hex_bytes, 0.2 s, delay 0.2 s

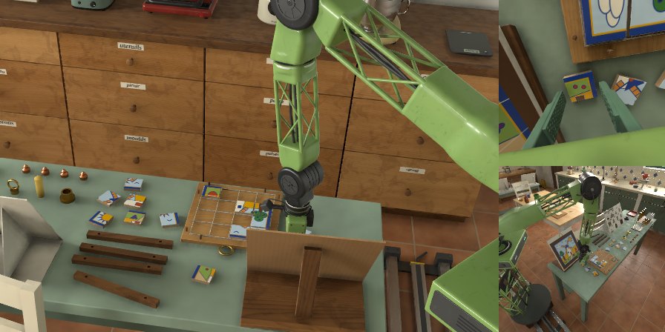R 175 1239 1323, 0 100 0, 3 0 100, 59. Base. Camera 1262, 3 59 81, 100 -5 0

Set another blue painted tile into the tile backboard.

7FD8008228008008006E9800800800
